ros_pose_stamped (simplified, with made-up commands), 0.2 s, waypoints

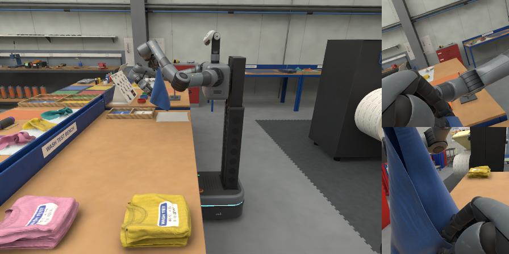R 502 16 238, -71 0 -70, -9 99 9, 0, tips 17 42 121, 24 57 124, 6 57 123, -13 55 121. L 465 36 417, -33 -36 -87, -12 93 -34, 0, tips 14 -50 119, 24 -53 124, 6 -55 125, -13 -49 121. Base. Camera 299 1761 606, -4 -94 -35, -100 4 1
right_pose: {position: {x: 0.5024, y: 0.0158, z: 0.2376}, orientation: {x: 0.059, y: -0.921, z: -0.022, w: 0.384}}
right_gripper: {position: 0.0000}
right_thumb: {thumb_x: 0.0169, thumb_y: 0.0424, thumb_z: 0.1215}
right_index: {index_x: 0.0244, index_y: 0.0573, index_z: 0.1244}
right_middle: {middle_x: 0.0056, middle_y: 0.0571, middle_z: 0.1231}
right_ring: {ring_x: -0.0133, ring_y: 0.0552, ring_z: 0.1213}
left_pose: {position: {x: 0.4649, y: 0.0359, z: 0.4167}, orientation: {x: 0.031, y: -0.967, z: 0.181, w: 0.175}}
left_gripper: {position: 0.0000}
left_thumb: {thumb_x: 0.0140, thumb_y: -0.0496, thumb_z: 0.1195}
left_index: {index_x: 0.0241, index_y: -0.0534, index_z: 0.1243}
left_middle: {middle_x: 0.0056, middle_y: -0.0550, middle_z: 0.1253}
left_ring: {ring_x: -0.0127, ring_y: -0.0485, ring_z: 0.1212}
base: {forward: 0.0000, left: 0.0000, turn_left: 0.000}

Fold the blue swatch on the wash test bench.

right_pose: {position: {x: 0.5029, y: 0.0157, z: 0.2382}, orientation: {x: 0.058, y: -0.922, z: -0.023, w: 0.382}}
right_thumb: {thumb_x: 0.0209, thumb_y: 0.0684, thumb_z: 0.1085}
right_index: {index_x: 0.0234, index_y: 0.0393, index_z: 0.1164}
right_middle: {middle_x: 0.0056, middle_y: 0.0501, middle_z: 0.1201}
right_ring: {ring_x: -0.0136, ring_y: 0.0542, ring_z: 0.1212}
left_pose: {position: {x: 0.4649, y: 0.0359, z: 0.4168}, orientation: {x: 0.032, y: -0.967, z: 0.181, w: 0.175}}
left_thumb: {thumb_x: 0.0210, thumb_y: -0.0698, thumb_z: 0.1087}
left_index: {index_x: 0.0223, index_y: -0.0359, index_z: 0.1158}
left_middle: {middle_x: 0.0056, middle_y: -0.0449, middle_z: 0.1198}
left_ring: {ring_x: -0.0128, ring_y: -0.0485, ring_z: 0.1212}
